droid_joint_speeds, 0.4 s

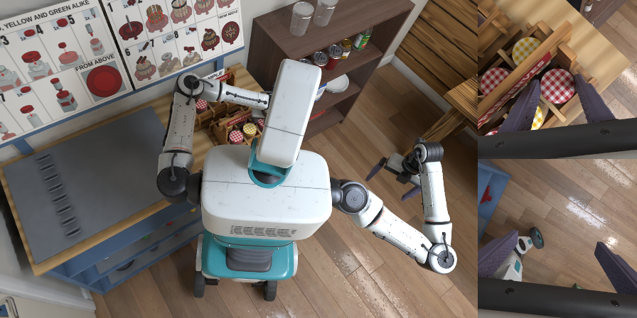R joints -60 56 83 132 -90 114 -140, 190 -484 1007, 0 0 -100, -50 -86 0, 128. L joints 97 3 -108 91 73 -71 92, 501 -45 929, 39 -1 -92, -2 -100 0, 57. Torso joints 399. Base. Camera -311 116 2054, 48 -5 -88, 4 -100 8

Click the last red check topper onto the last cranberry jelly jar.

[0.00, 0.00, 0.00, 0.00, 0.00, 0.00, 0.00, 0.00, -0.02, -0.01, -0.01, -0.01, -0.01, 0.01, 0.00, 0.60, 0.000, 0.000, 0.000, 0.000]
